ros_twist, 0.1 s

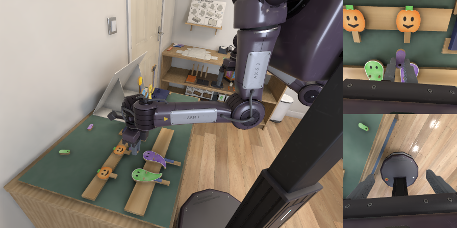R 374 -36 1039, 0 0 -100, 0 -100 0, 110. L 180 475 867, 0 0 -100, 81 -59 0, 15. Base. Camera -296 553 1383, 75 -33 -57, -33 -94 11

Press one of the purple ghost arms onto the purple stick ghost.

right_twist: {linear: {x: 0.000, y: 0.000, z: 0.000}, angular: {x: 0.00, y: 0.00, z: 0.00}}
right_gripper: {position: 0.110}
left_twist: {linear: {x: 0.001, y: -0.057, z: 0.001}, angular: {x: -0.01, y: -0.04, z: -0.69}}
left_gripper: {position: 0.000}
cmd_vel: {linear: {x: 0.000, y: 0.000}, angular: {z: 0.00}}
